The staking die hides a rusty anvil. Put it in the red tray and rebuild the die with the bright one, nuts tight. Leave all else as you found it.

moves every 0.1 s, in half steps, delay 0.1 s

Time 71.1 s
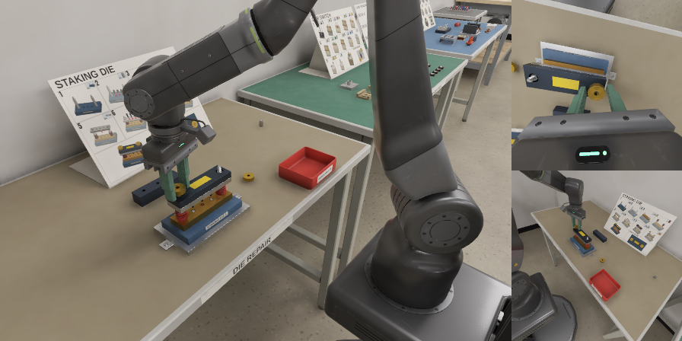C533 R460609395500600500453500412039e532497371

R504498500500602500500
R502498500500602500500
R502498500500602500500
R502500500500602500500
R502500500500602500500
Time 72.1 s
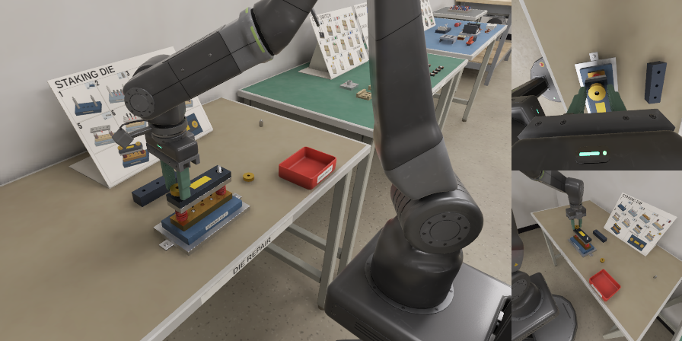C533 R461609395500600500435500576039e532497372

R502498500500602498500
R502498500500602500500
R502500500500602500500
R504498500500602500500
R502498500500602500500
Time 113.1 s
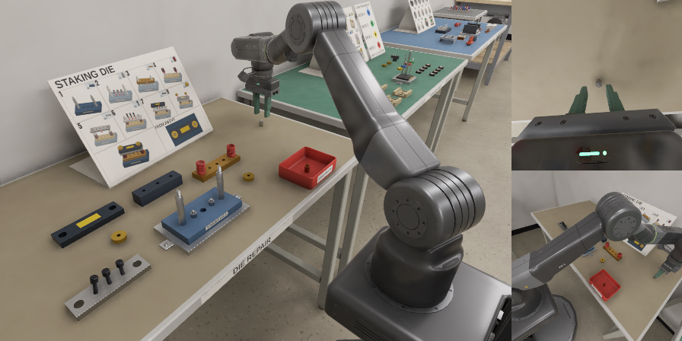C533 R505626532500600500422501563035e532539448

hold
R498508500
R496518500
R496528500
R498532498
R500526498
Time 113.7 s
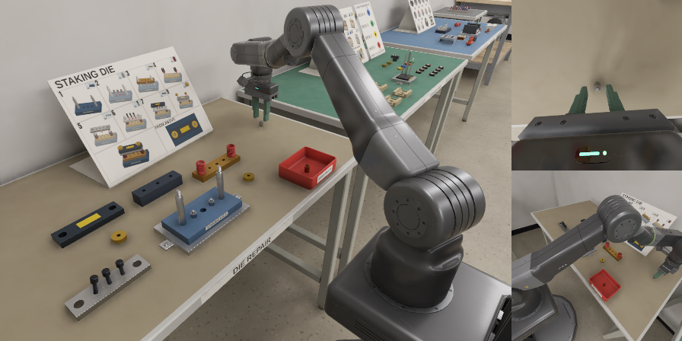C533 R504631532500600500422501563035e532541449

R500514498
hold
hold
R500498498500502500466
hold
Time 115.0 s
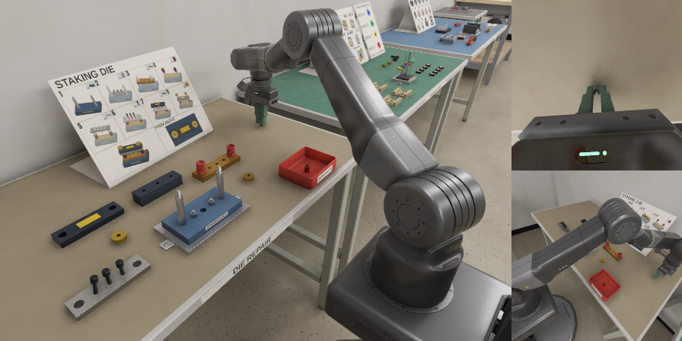C533 R504634532500600500423501564013e531542450

R499468490
R491456463
R482452434
R476456413
R475466403
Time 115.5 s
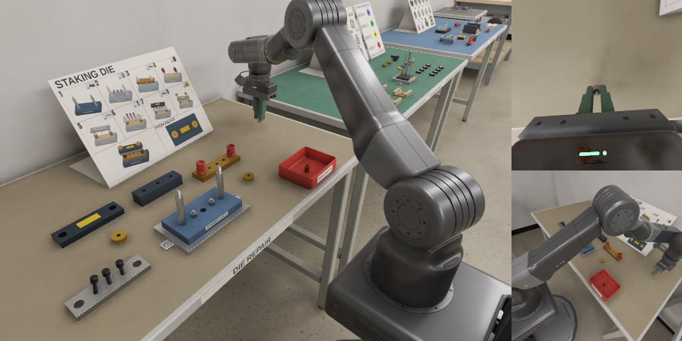C533 R502626525500600500423500564013e531533443

R475472399
R473472399
R473472399
R473472399
R473472399
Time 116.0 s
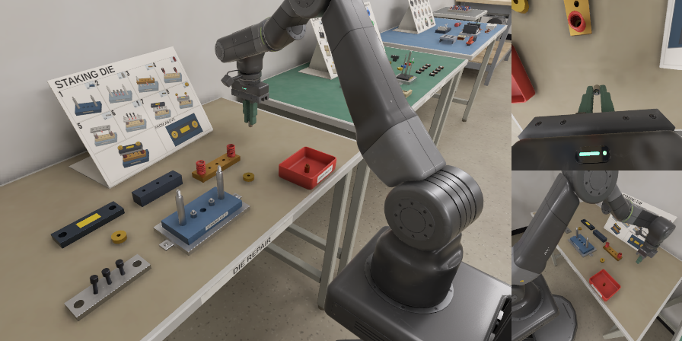C533 R495618498500600500423500564013e531516425

R475472399
R475474399
R473474399
R473472399
R475472401
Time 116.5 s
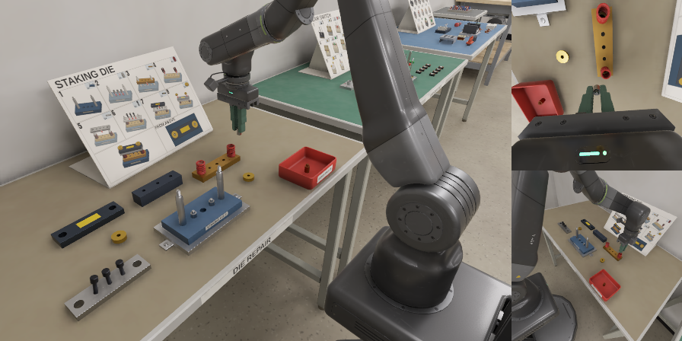C533 R487611470500600500423500564013e534504406

R475472401
R475472401
R473474401
R473474401
R475474399
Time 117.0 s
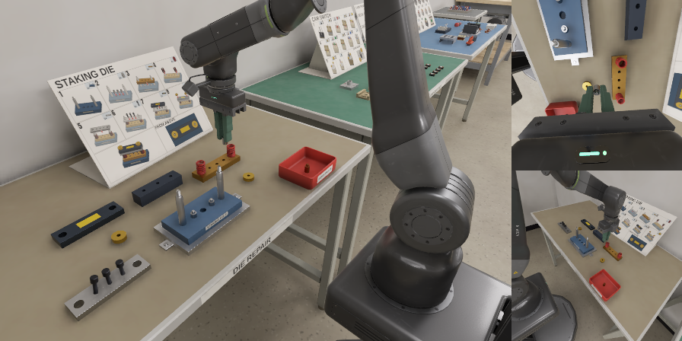C533 R480604443500600500423500564013e538497390

R477472400
R475474401
R475482403
R480516416
R484554434
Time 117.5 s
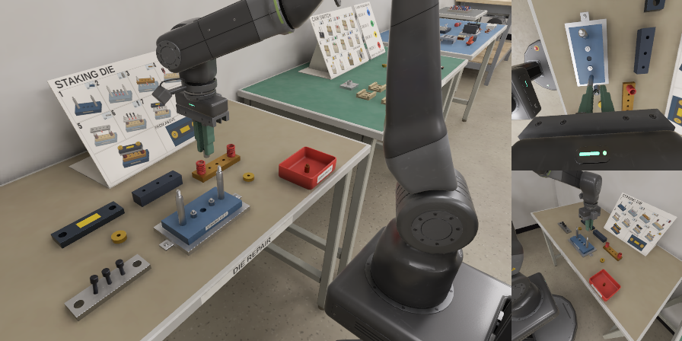C533 R472598415500600500423500564013e543493377

R489580463
R499588488
R502580500
R502562502
R502540500
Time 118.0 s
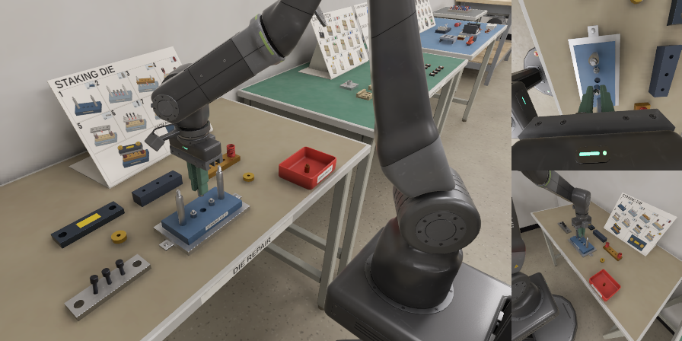C533 R470618406501600499423501564012e532497376

R504522500
R504510500
hold
hold
hold
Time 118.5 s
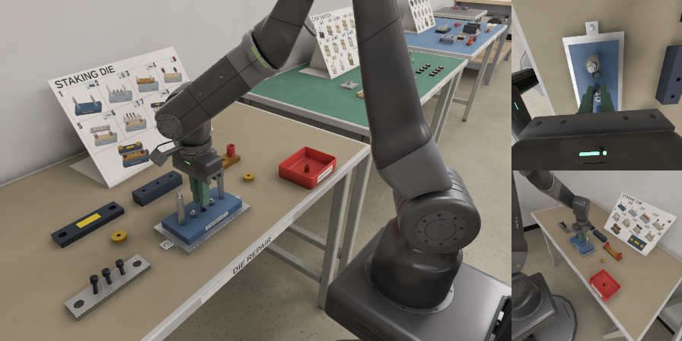C533 R470624406500600500423501564013e528499377

hold
hold
R504500502
hold
R502498500
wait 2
R502506500
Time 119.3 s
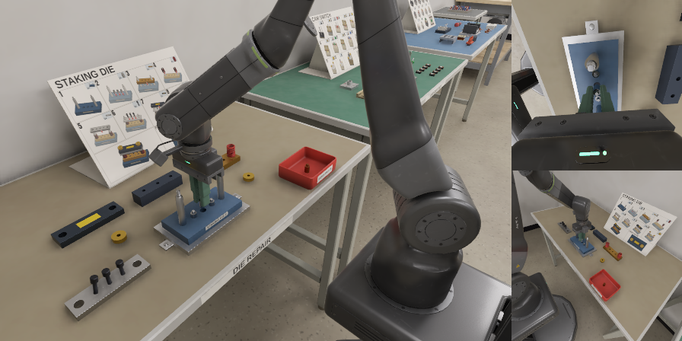C533 R470624406500600500423501564013e528499378

R502512500
R502516500
R502516500
R502514500
R502512500
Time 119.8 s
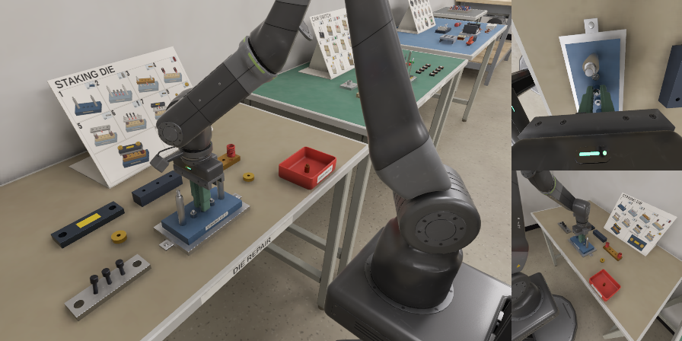C533 R470628406501600500423501564013e525501378

R502506500
hold
hold
R502500500500500500518
hold
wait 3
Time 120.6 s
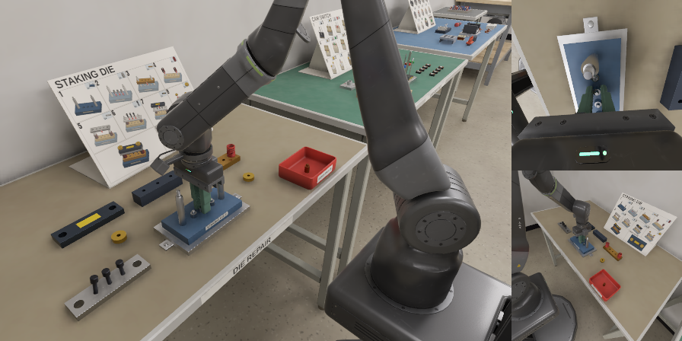C533 R470629406500600500423501564025e524501378

hold
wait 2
R502484500
R502466500
R502438500
R502416500500498500530
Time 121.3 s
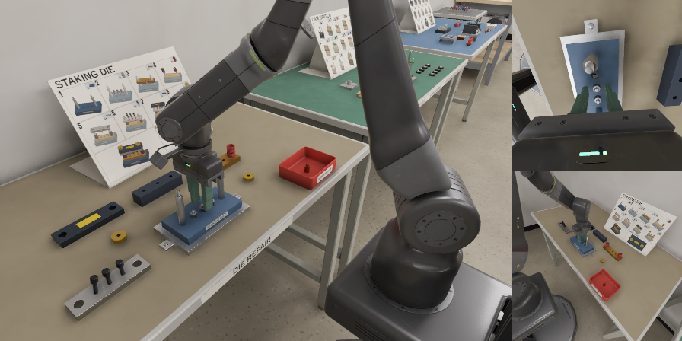C533 R470625406501600500423501564031e526500378

R502400502
R503400512500500500500
R504426543
R505458575
R505494595
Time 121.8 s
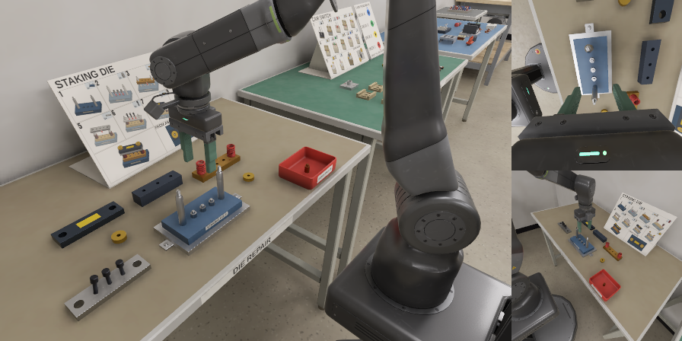C533 R470601413500600500422500563061e540494376

R507520601
R507530601
R505528601
R507528601
R507530599
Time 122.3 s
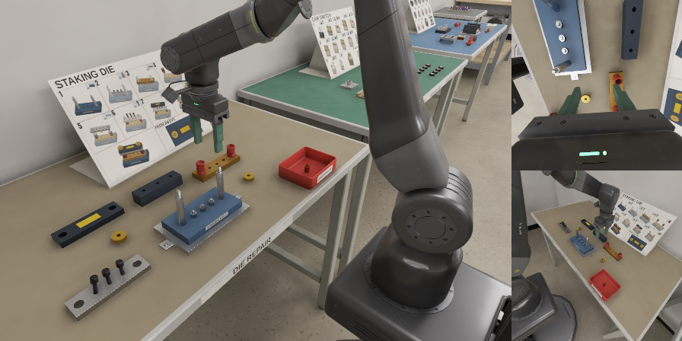C533 R471607441500600499422501563061e533499389

R506536591
R507544581
R505550555
R503548530
R501536510
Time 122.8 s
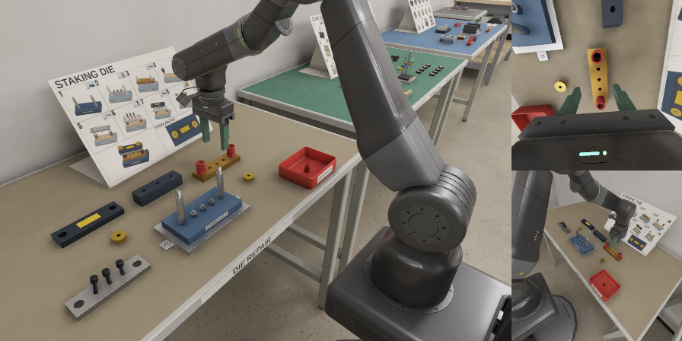C533 R472619462501600499422501563061e525508404

R502522502
R502510498
hold
R500498498
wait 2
R500508498
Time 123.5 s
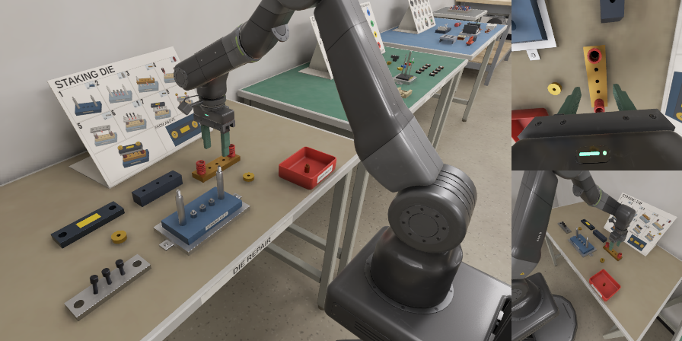C533 R473623463500600500422501563061e522510407

R500520498
R500534498
R502544498
R500544500
R500536500
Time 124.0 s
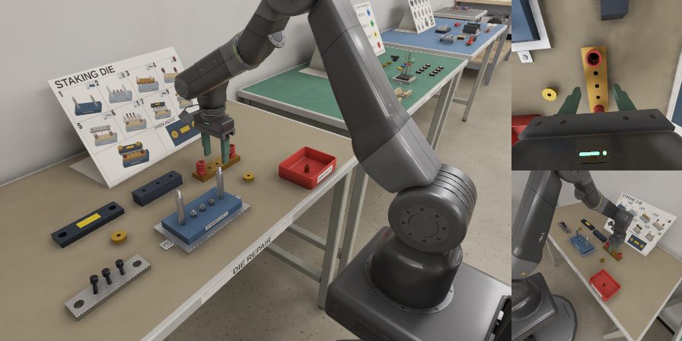C533 R472631462501600500422501563061e519513408

R502524498
R502512498
hold
R502502500
R502500500500500500460
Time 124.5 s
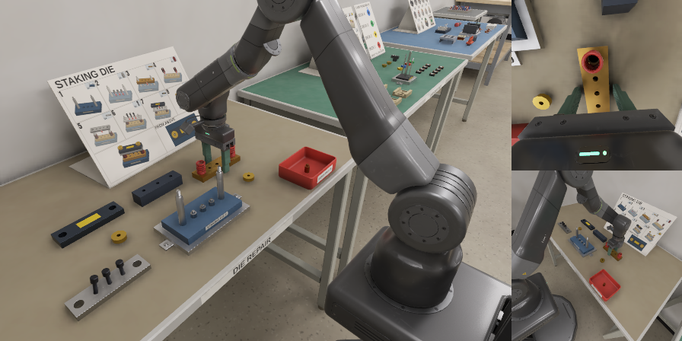C533 R472637463500600500422501563061e517516410

R500498498500500500460
R500498498500500500460
hold
R502498500500500500460
R502498500500500500490
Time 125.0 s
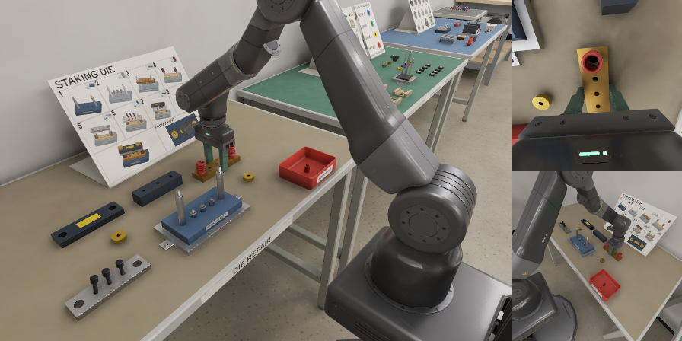C533 R472637462501600500422501563044e517516410

R502498500500500500490
R502498500500500500490
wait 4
R502488500
R502474498
R500450496
R501430492
R500412478
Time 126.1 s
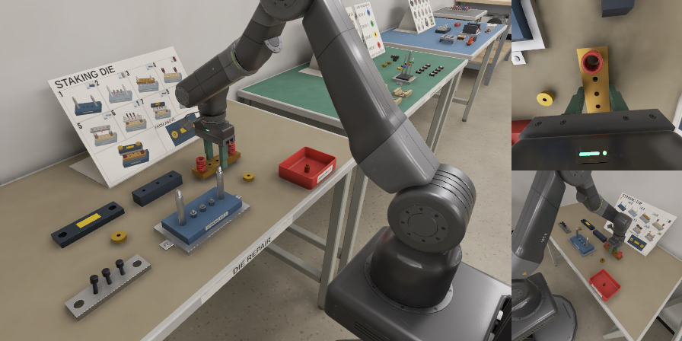C533 R472632462501600499423501563044e519514409

R500410460
R500424438
R497442421
R498452413
R498458411
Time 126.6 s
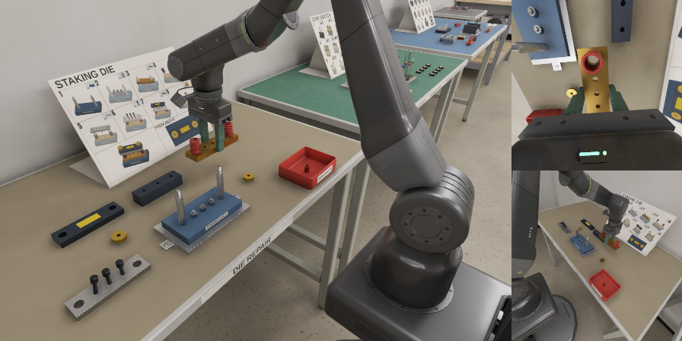C533 R472613449501600500422501563044e528503396

R498462409
R498462409
R498460409
R498462409
R498472415
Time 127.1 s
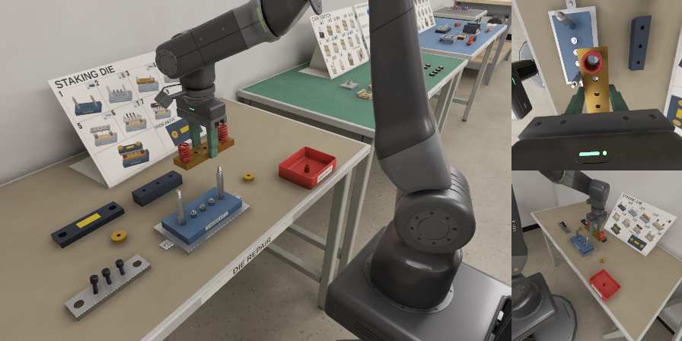C533 R471603424501600500423501563044e537496382

R499486426
R499506446
R501520466
R501520486
R502512496
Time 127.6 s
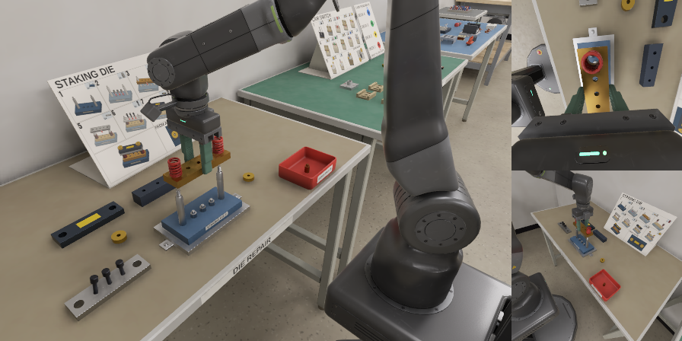C533 R470603407501600500422501563044e540494375

R502502500
R502496500
hold
hold
R504504500
R504514500
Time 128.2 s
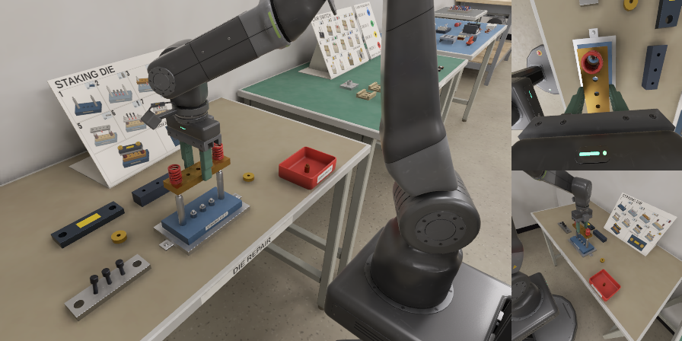C533 R470605406501600499422501563044e539494375

R504518500
R504520498
R502528498
R502534500
R504540500
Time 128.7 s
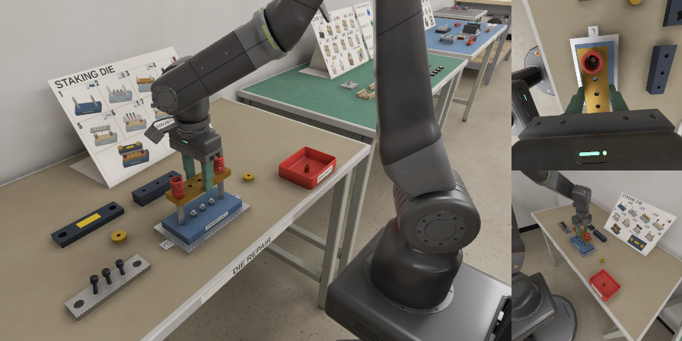C533 R470614406501600499422501563044e535496376

R504544500
R502540498
R502534498
R504524500
R504516500
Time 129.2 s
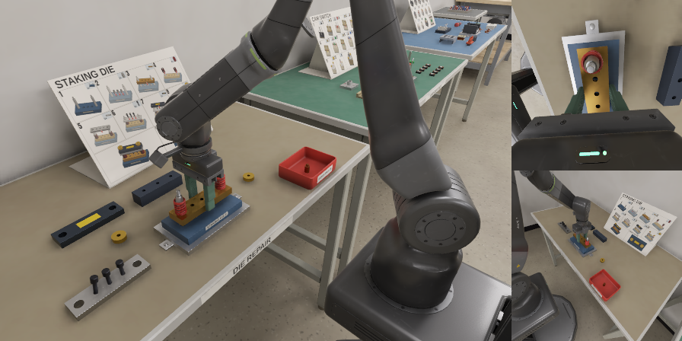C533 R470626406501600499422501563044e527500378

R502510500
R502508500
R502502500
hold
hold
R502502500500500500514
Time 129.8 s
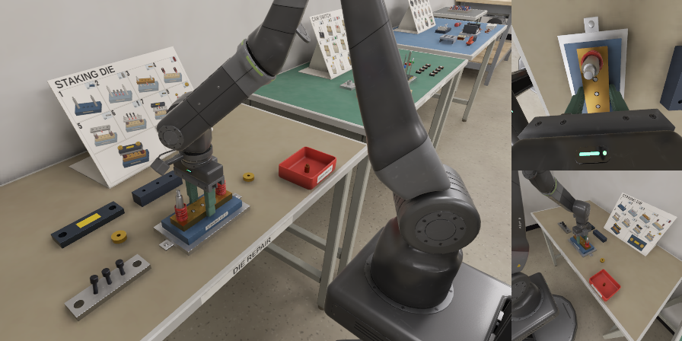C533 R470629406501600500422501563044e524501378

hold
hold
hold
hold
R504498498
hold
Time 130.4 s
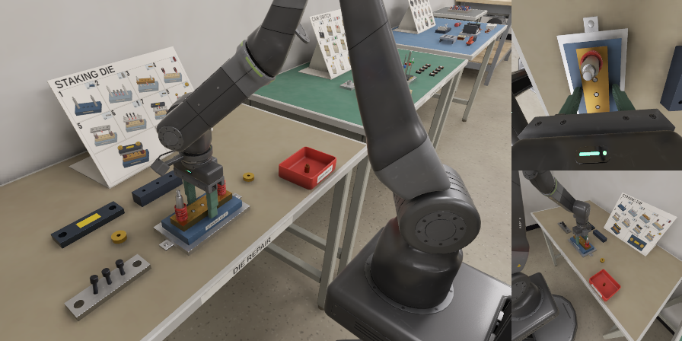C533 R470630406501600500422501563058e524502378

hold
hold
R502486500
R500472498
R491452487
R480442472500500500503
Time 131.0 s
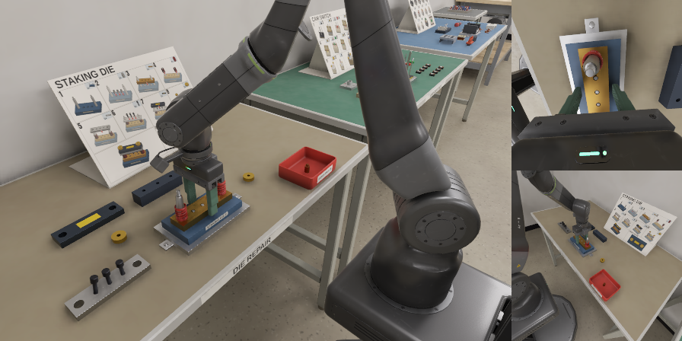C533 R470627406501600500422501563058e526500378

R462456450
R448478431
R443492422500500500500
R441496422
R441498422
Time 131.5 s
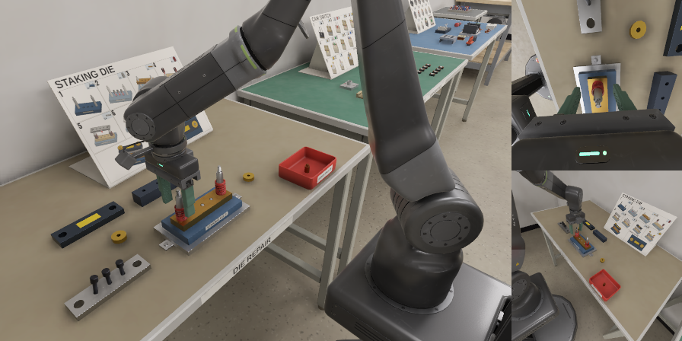C533 R458618391501600500422501563061e526500370

R443498422
R443498424
R443498424
R444502429
R452508435
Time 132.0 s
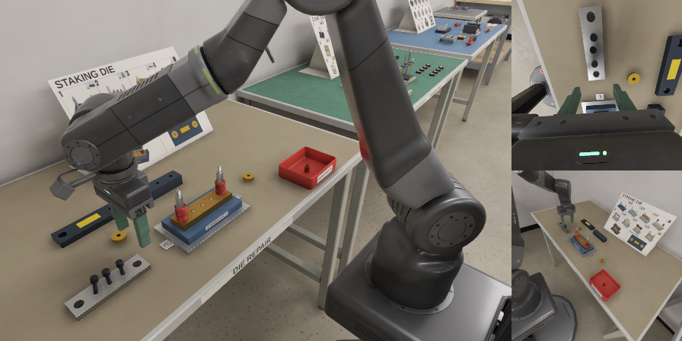C533 R441618370501600500423501563061e516506361

R464520453
R479528470
R491524485
R498516496
R502508500
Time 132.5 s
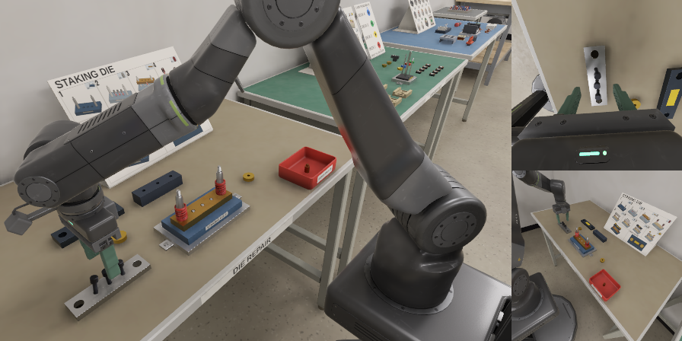C533 R432623358501600500422501563061e508512355

R504502502
hold
hold
hold
R502512500
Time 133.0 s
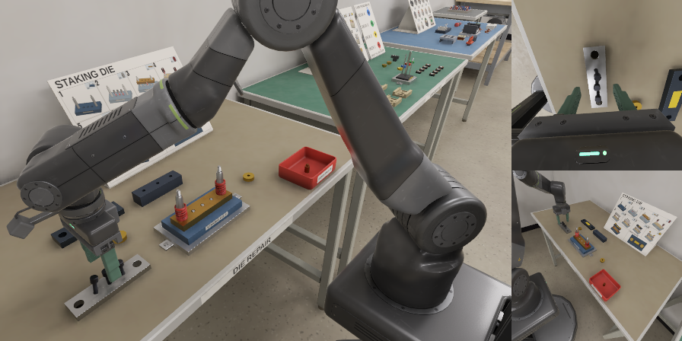C533 R432624358501600500422501563061e508513355

R502530500
R502544500
R504550502
R504540502
R504524500
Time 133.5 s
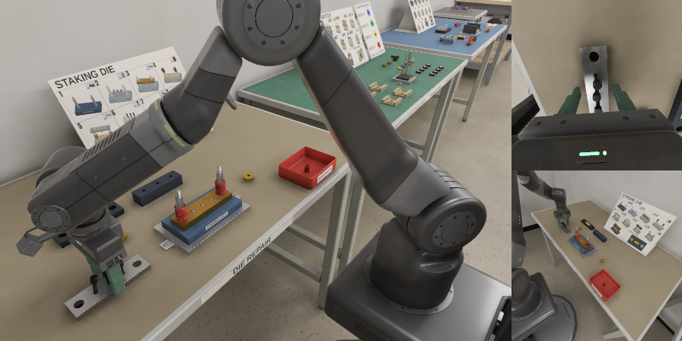C533 R432635358501600500422501563061e504516355

R502508500
R502500500
R502498500500500502460
R502498500500500500460
R502498500500500500460
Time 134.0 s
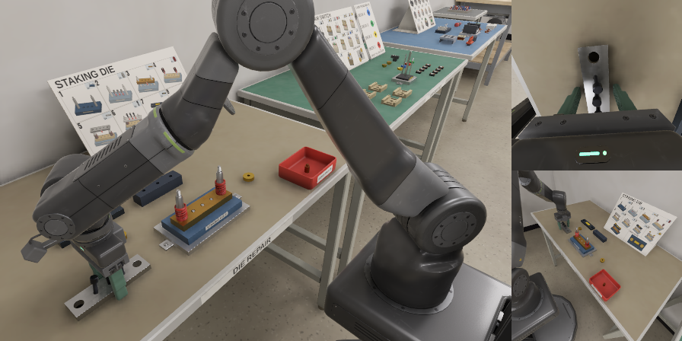C533 R432637358500600500422500563061e502518354

R502498500500500500460
R504498500500500500490
R502498500500500500490
R502498500500500500490
hold
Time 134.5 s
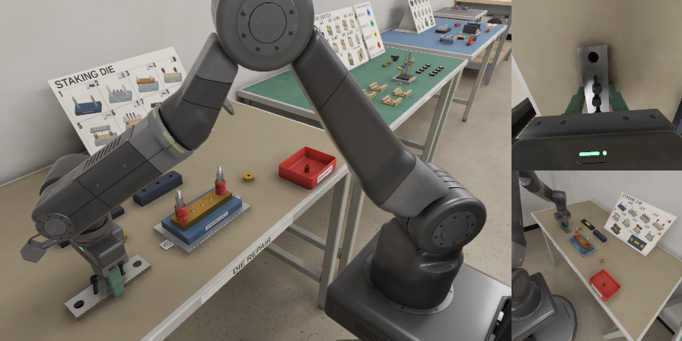C533 R432637358501600500422501563044e502518354

hold
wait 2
R502488500
R502476500
R502464500
R504458500
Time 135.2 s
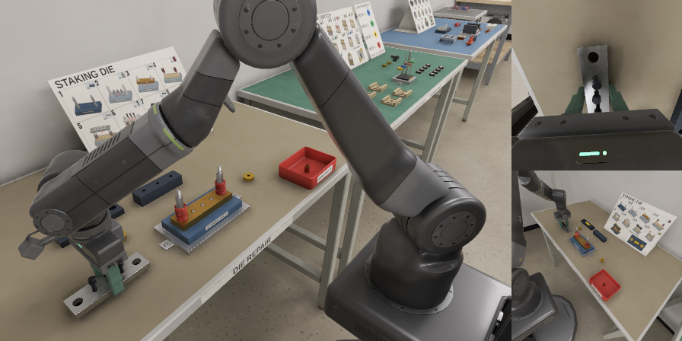C533 R432634358501600500422501563044e503517354

R502448500
R502438500
R502420500
R504402502
R511396513
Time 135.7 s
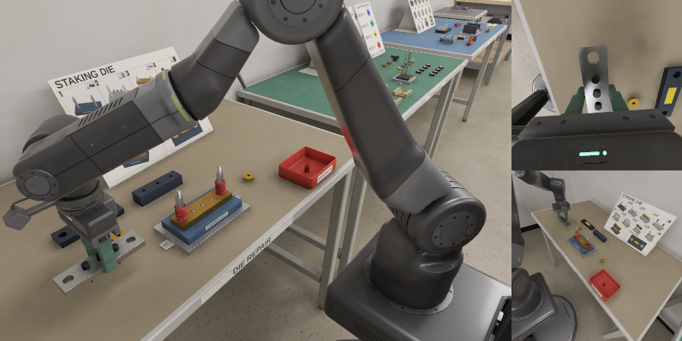C533 R432618358501600500422501563044e510511356

R522404526
R540428548
R554452567
R563470578
R565480580
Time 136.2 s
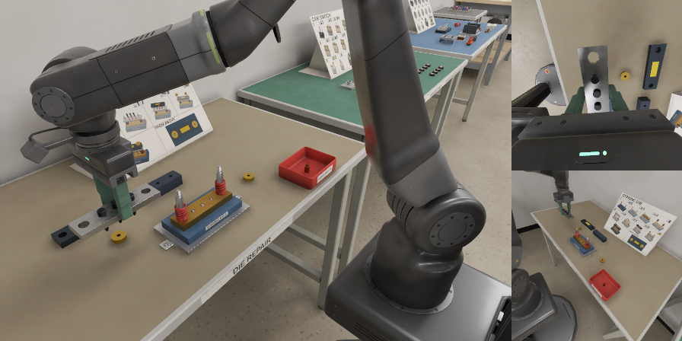C533 R442599371500600499422501563044e524501362

R565484582
R567482582
R567482580
R565486580
R561498576
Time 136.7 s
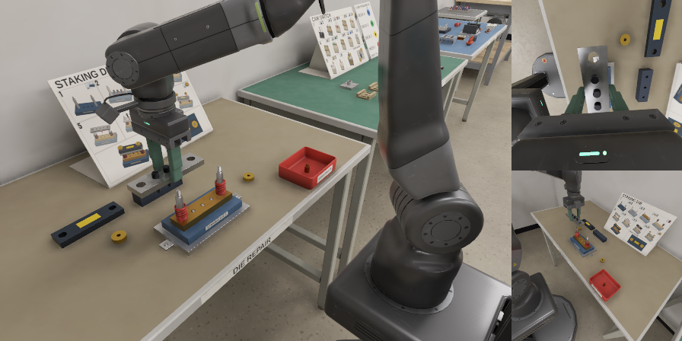C533 R460595393500600499422501563044e537495370

R556512569
R538530548
R520542524
R509536507
R504520502
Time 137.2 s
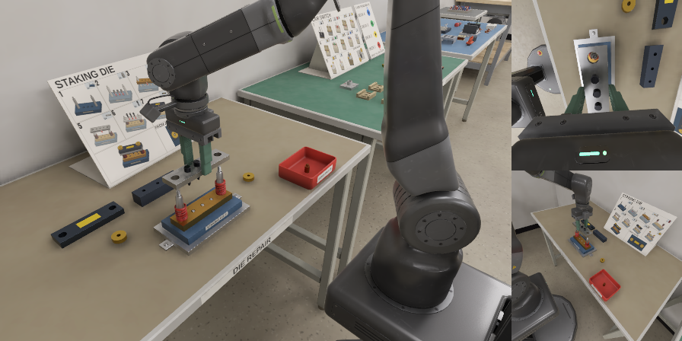C533 R470603406501600500422501563044e541494375

R502504500
hold
hold
R504502498
R504510498
R502516500
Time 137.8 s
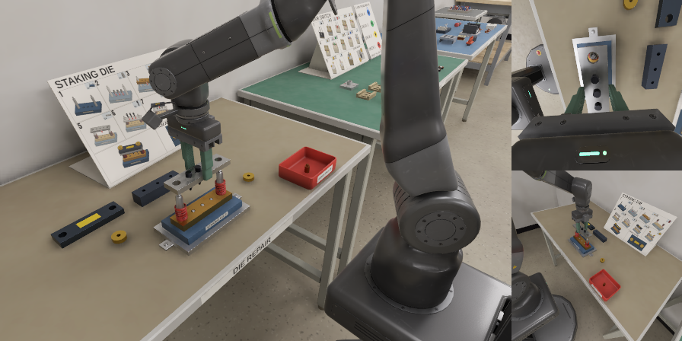C533 R470606406501600500422501563044e539494375

R502516500
R504518500
R504520498
R502522500
R502524500
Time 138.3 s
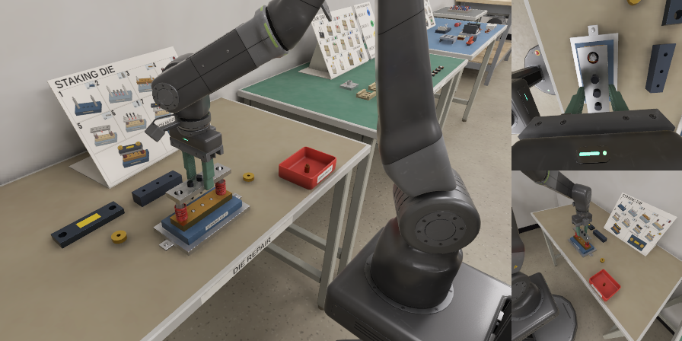C533 R470612406501600500422501563044e536496376

R502518500
R504508498
R504500498
hold
hold
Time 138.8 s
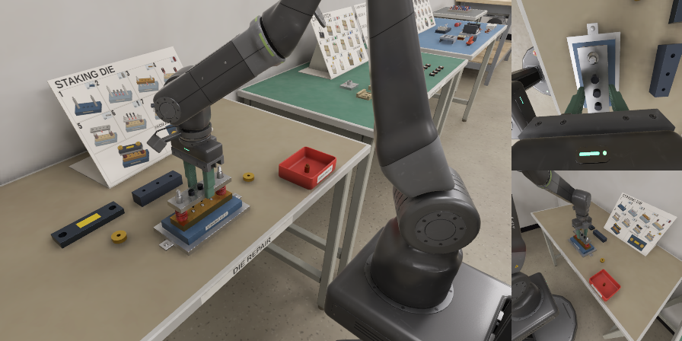C533 R470617406500600500423500563044e533497377

R502500500500500500514
hold
hold
hold
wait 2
R502486500
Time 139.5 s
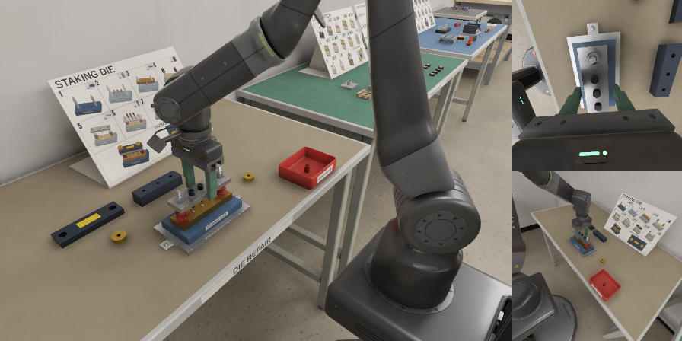C533 R470617406501600500423501563058e532497377

R502468500
R498440500500500502503
R490422499
R460436496
R428464493
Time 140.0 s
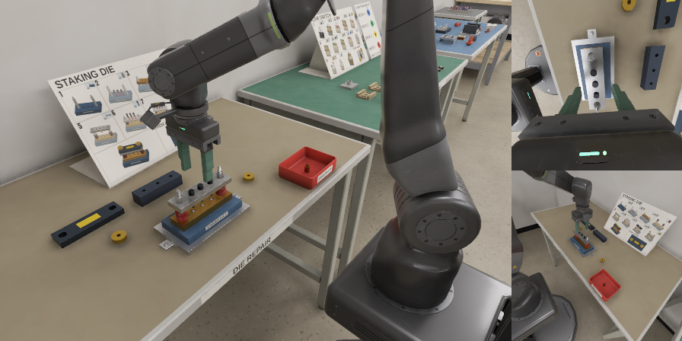C533 R468603406500600500423500563061e539494375

R408498492
R404522491
R404532491
R404532491
R404532491
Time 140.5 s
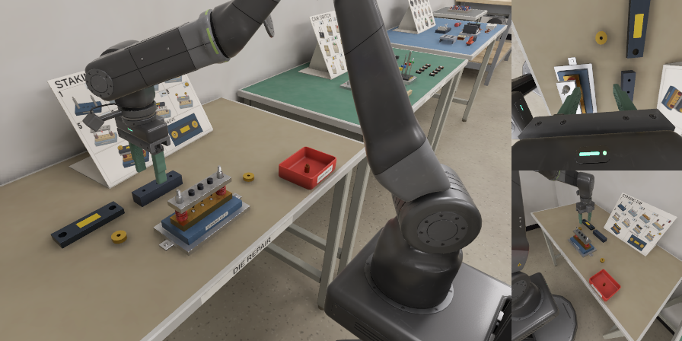C533 R442606404501600500423501563061e521503376

R404532491
R404532491
R406532491
R414538492
R426546493
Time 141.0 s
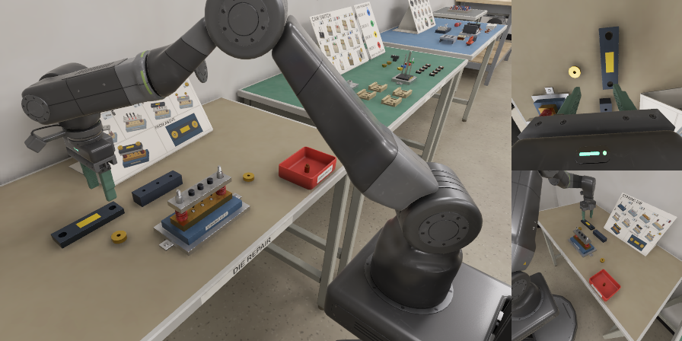C533 R415616402501600500423501563061e499520376

R450550495
R476548498
R492534499
R500520500
R502508500
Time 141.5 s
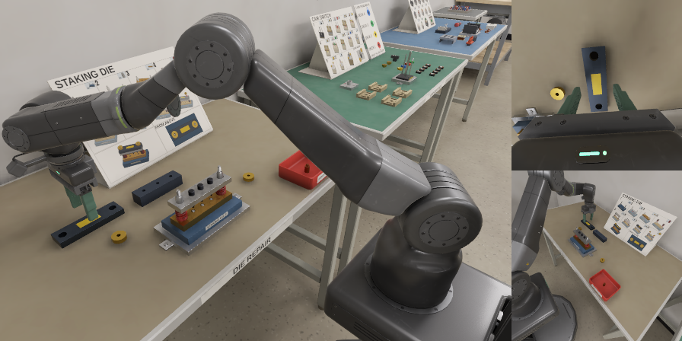C533 R405628401500600500423500563061e488534376

R504502500
hold
hold
hold
R502508500
R502518500
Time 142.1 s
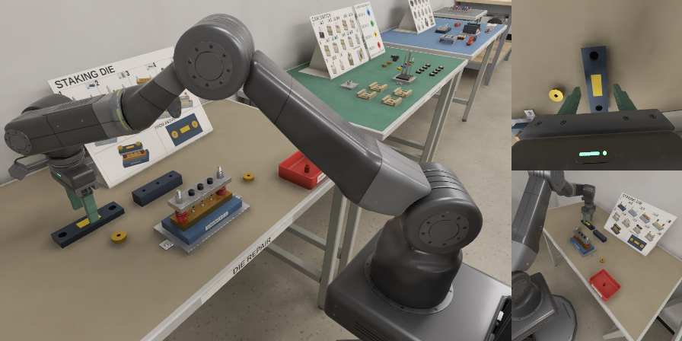C533 R405629401500600500423500563061e487535376

R504526500
R504528500
R504524500
R502516500
hold
